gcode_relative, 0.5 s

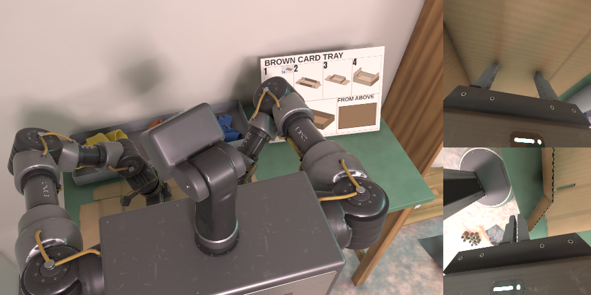R 268 -110 54, 0 0 -100, 100 -6 0, 4. L 460 76 17, -2 -26 -97, 100 -8 0, 76. Base. Camera -244 54 1203, 59 -14 -79, -25 -97 -2

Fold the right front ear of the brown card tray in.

T1 G91 G1 X25.4 Y-25.5 Z-4.7 A-0.1 B-0.1 C0.0 S23.2
